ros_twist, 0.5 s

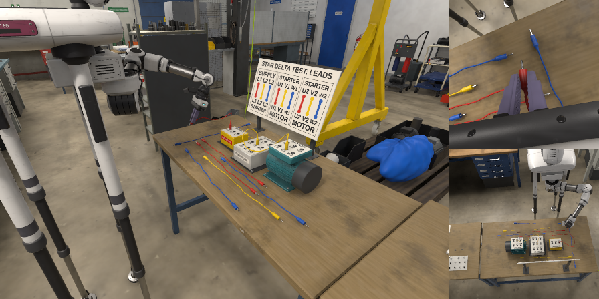R 585 133 145, -42 7 -91, 16 99 1, 11. Base. Camera 57 -961 610, 49 73 -47, 83 -56 -1

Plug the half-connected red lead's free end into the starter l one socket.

twist: {linear: {x: 0.146, y: -0.207, z: 0.118}, angular: {x: -0.13, y: -0.87, z: 0.01}}
gripper: {position: 0.000}
cmd_vel: {linear: {x: 0.000, y: 0.000}, angular: {z: 0.000}}
